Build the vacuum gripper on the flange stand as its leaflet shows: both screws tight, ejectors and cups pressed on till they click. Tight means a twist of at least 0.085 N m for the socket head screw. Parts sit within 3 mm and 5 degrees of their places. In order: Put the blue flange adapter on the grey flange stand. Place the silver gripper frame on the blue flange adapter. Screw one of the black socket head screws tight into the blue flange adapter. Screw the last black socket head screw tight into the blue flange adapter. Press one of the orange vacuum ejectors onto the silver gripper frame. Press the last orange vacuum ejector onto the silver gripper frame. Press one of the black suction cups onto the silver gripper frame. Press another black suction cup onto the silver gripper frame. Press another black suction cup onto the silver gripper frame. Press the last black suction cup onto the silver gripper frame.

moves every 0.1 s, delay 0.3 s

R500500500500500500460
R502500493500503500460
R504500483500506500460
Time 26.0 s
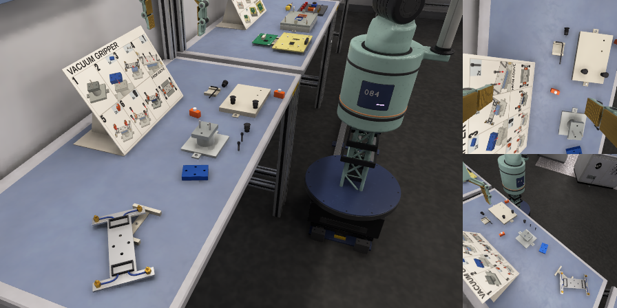C536 R454595558499600501594502465176e557461587

R506503469500510500460
R507507457500514500460
R509514450500515500460
R512519448500515500460
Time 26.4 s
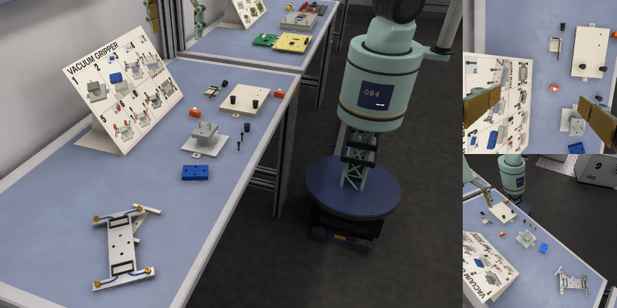C536 R455595553499600501591501459146e558461586

R514523447500515500460
R514523447499515500471
R512525448499515501500
R510524450498514501500
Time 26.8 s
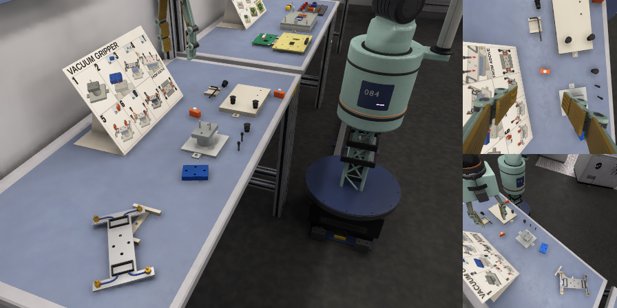C536 R459601532500600503579502438088e557465574

R510525451498514500500
R509527453498514500500
R509529452498514501500
R509530452498515501500
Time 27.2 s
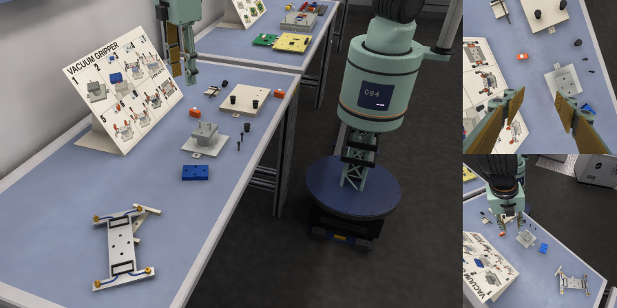C536 R464612509500600503562503422067e556472560

R508531452498515501500
R509533450499515500500
R510533451499515500500
R510534454498515501500
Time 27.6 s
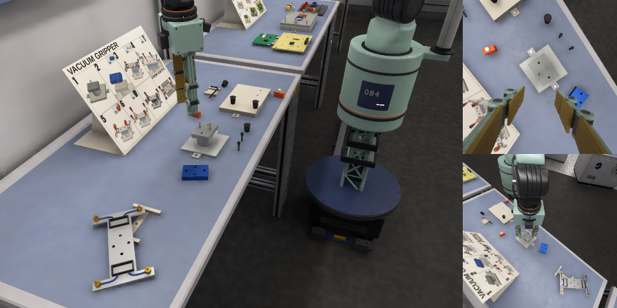C536 R468625488500600503543503410067e554482546

R508534459498516502500
R507534462498516501500
R504530473498513501500
R501524487498508501500
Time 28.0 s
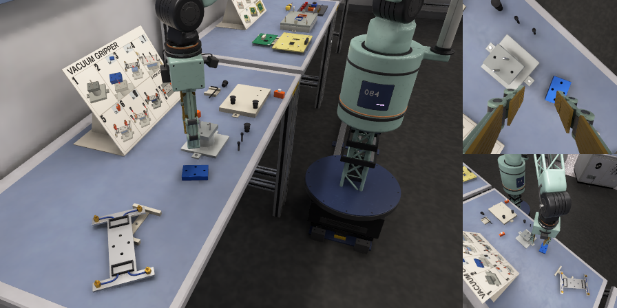C536 R472639467502600504520503402067e552496531

R500515496497504501500
R499507500
hold
hold
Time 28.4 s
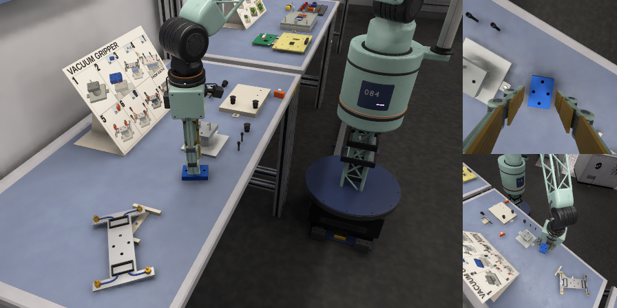C536 R474651457502600503503503400067e550507522

R500501500
R500506499
R500511499
R500514500
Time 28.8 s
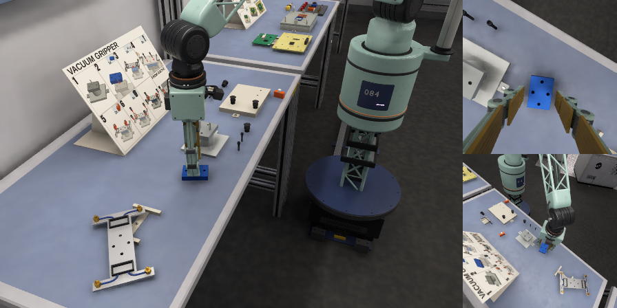C536 R474652457501600502502501400067e550507523

R501512501
R501508500
hold
hold
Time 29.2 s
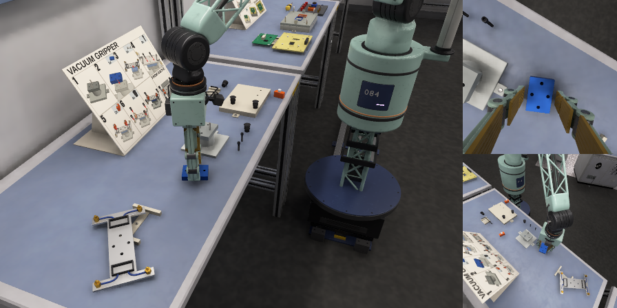C536 R474657457501600501502501400067e549509522

R500500500500500500460
R500501500500500500460
R500501500500500500460
R500500500500500500460
R500500500500500500490
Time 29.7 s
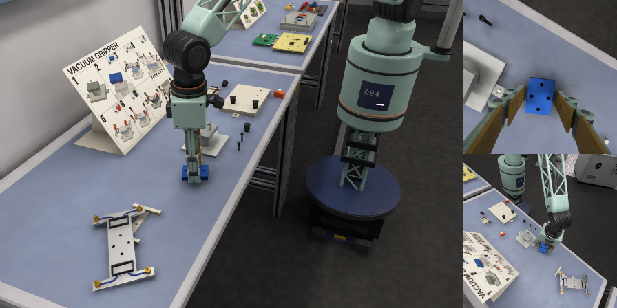C536 R474658457501600501502501400067e549510521

R500500500500500500490
R500496500500500500490
R500488499
R500481499
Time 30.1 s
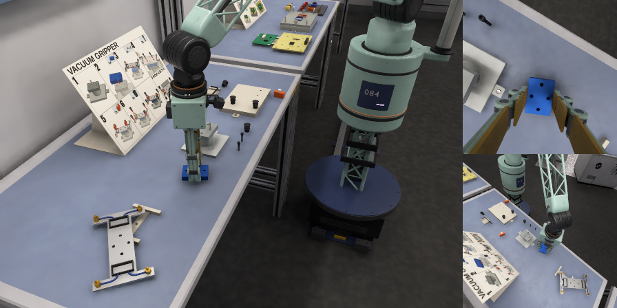C536 R474658457501600501502501400051e549510521

R500479500
R500484500
hold
hold
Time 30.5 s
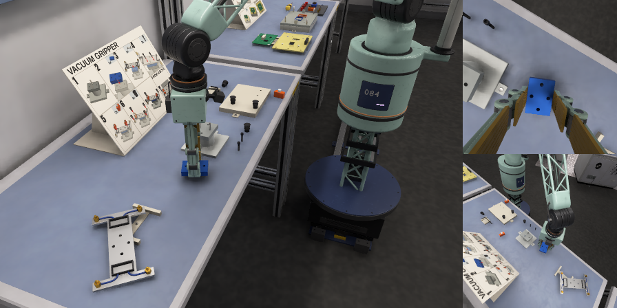C536 R474653456501600501502501400051e550508522

hold
R500499500
R501496503500496500500
R502490509500490500500
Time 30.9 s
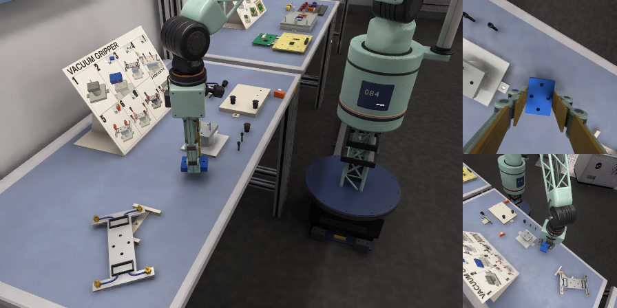C536 R474650456501600501502501400051e551506523

R503481520500482500500
R504474531500473500500
R505471538500468500500
R507472541501466499500
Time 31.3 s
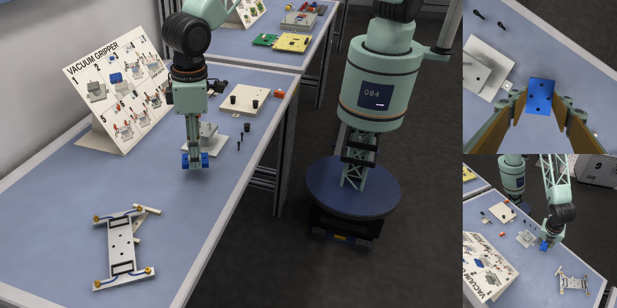C536 R475648459500600501514501401051e552504524

R507475542502466499500
R506478543503466499500
R505486541503467499500
R504496537502469499500
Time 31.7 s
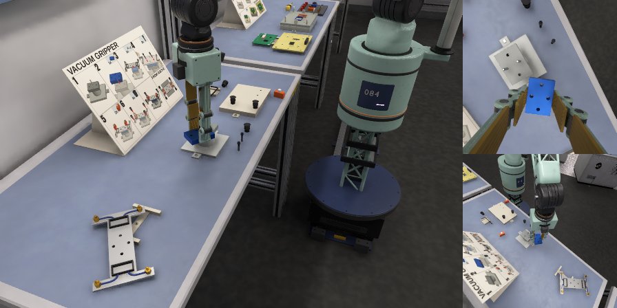C536 R477636476498600500559501420051e556488535

R502506526502476499500
R501513513502486499500
R500514504502493499500
hold
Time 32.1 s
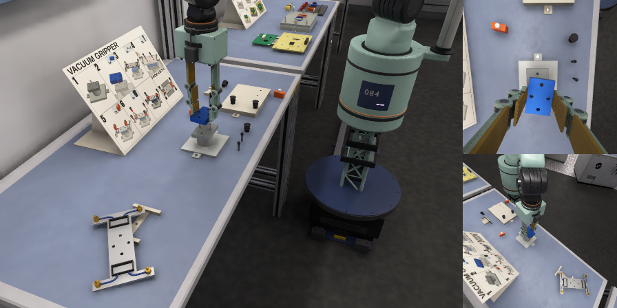C536 R480631493498600500590502457051e559477546

R500500500
hold
hold
hold
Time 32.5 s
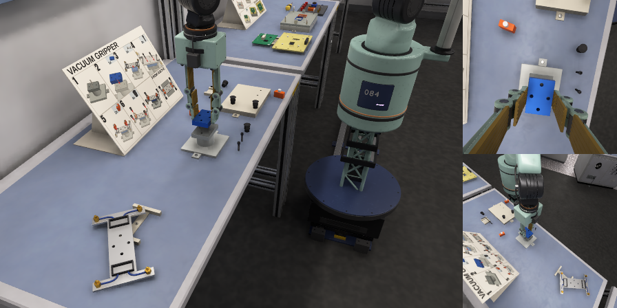C536 R480636495499600502594502466051e557479547

R499500501
R499502501499500500500
R500505500
R500509499
R499514499
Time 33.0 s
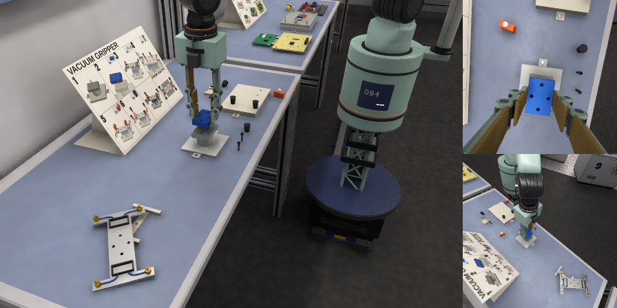C536 R480636495499600501594502466051e557478547

R499516500
R498514500
R499507500
R499502500
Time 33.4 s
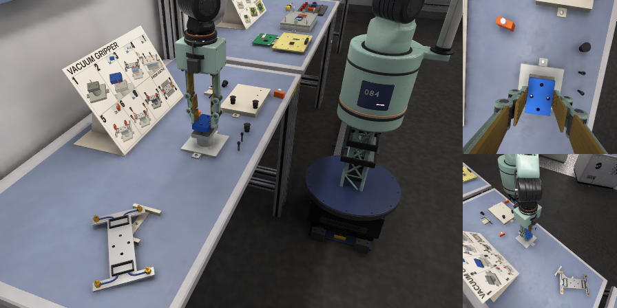C536 R479641495499600501594501466051e555480546

hold
hold
R500502500500500500514
R500502500500500500510
hold
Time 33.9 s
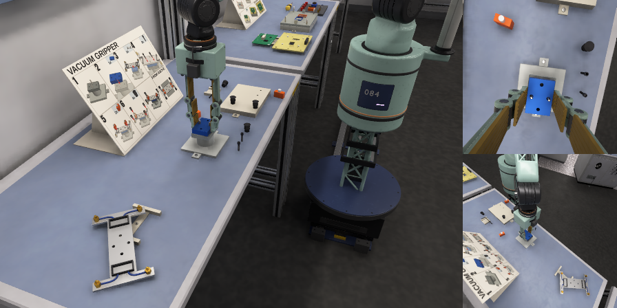C536 R479643495499600501594501466051e554482545

hold
R500493500
R501482499
R500474496500494502500
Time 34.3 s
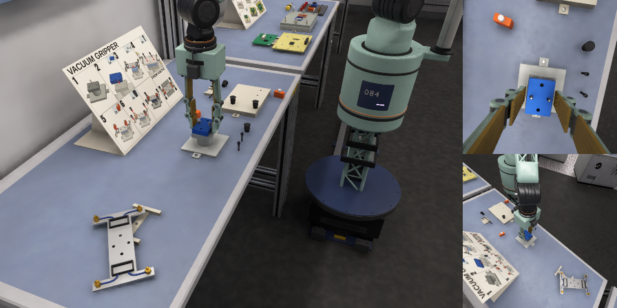C536 R479644495499600501594501466062e553483545

R498471491500484503500
R493475479501474505467
R486481465502466506500
R481489454503463507500
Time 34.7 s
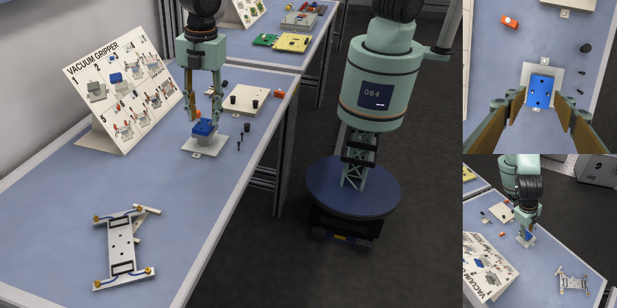C536 R479636494497600500596503473062e556479546

R478495448503463508500
R479497446503464508500
R479500444503465509500
R479504444504465509500
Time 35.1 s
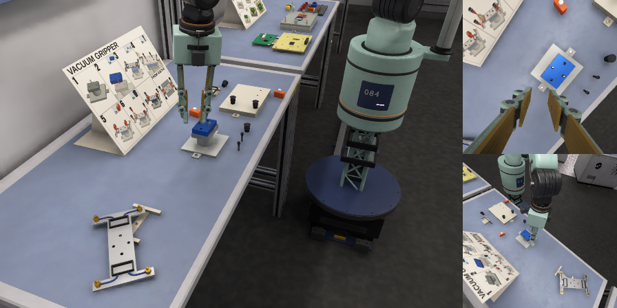C536 R472628477488599500596511524030e560480541

R480507446504466509500
R479511447505466509500
R477513447506465510500
R477517447507465510500
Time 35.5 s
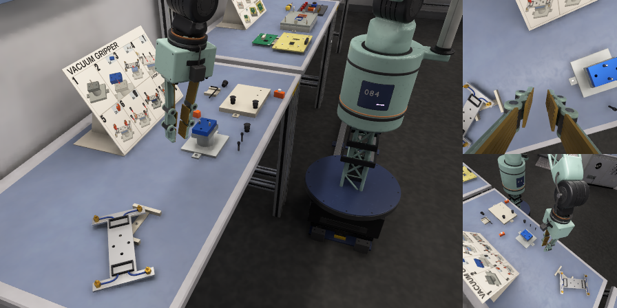C536 R463628453480598498569516571029e558492527

R477521447507465511500
R479526451508465511500
R481531458509465511500
R485532470508471510500
